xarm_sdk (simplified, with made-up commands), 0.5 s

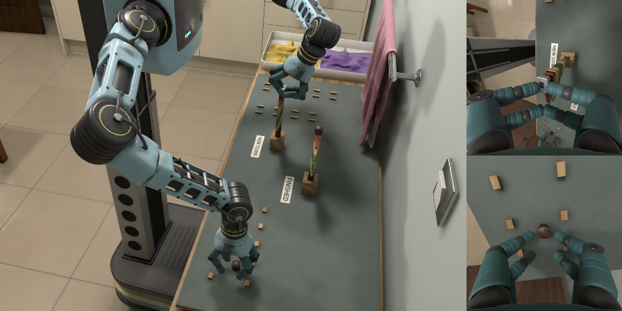R 360 -425 45, 0 0 -100, 99 -10 0, 28, tips 18 -22 131, 19 22 131, -19 22 131, -19 -22 131. L 362 56 226, -42 -6 -91, 90 8 -42, 7, tips 19 10 108, 19 -13 108, -19 -7 109, -19 5 109. Base. Camera 527 -1064 976, -20 73 -66, 96 27 2
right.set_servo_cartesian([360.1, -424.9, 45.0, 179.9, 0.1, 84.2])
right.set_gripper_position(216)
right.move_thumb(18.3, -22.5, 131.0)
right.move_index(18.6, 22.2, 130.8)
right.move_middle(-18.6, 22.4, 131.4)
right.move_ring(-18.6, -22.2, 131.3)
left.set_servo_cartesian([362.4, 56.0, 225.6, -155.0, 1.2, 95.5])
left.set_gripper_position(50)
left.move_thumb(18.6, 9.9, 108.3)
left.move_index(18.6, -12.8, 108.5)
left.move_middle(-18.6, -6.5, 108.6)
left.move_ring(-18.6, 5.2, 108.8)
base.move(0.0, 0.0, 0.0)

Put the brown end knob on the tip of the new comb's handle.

right.set_servo_cartesian([361.4, -423.6, 28.1, 180.0, -0.2, 87.5])
right.set_gripper_position(217)
right.move_index(18.6, 22.3, 130.8)
right.move_middle(-18.6, 22.5, 131.4)
right.move_ring(-18.6, -22.3, 131.2)
left.set_servo_cartesian([362.2, 55.4, 222.0, -155.0, 1.2, 95.5])
left.set_gripper_position(0)
left.move_thumb(18.6, 7.9, 107.2)
left.move_index(18.6, -9.3, 107.0)
left.move_middle(-18.6, -1.8, 106.3)
left.move_ring(-18.6, 0.5, 105.7)
base.move(-0.2, -0.1, 0.0)
